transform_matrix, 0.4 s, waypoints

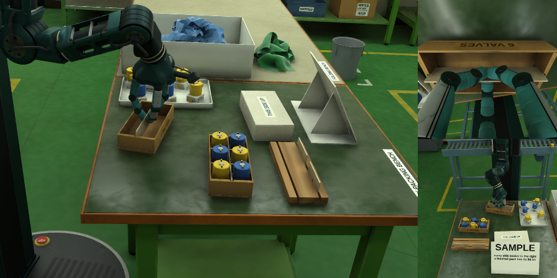R 316 40 46, -10 -2 -100, -51 -86 6, 0, tips 0 -8 152, 6 4 152, -9 5 153. Base. Camera 570 -986 586, -9 87 -49, 99 14 7
matrix: 0.853 -0.513 -0.098 0.316 -0.516 -0.856 -0.017 0.040 -0.075 0.065 -0.995 0.046; gripper: 0.000; thumb: 0.000 -0.008 0.152; index: 0.006 0.004 0.152; middle: -0.009 0.005 0.153
base: 0.000 0.000 0.000

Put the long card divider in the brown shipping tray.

matrix: 0.853 -0.513 -0.097 0.316 -0.516 -0.856 -0.017 0.041 -0.074 0.064 -0.995 0.038; thumb: 0.000 -0.001 0.148; index: -0.004 -0.003 0.146; middle: 0.004 -0.002 0.146
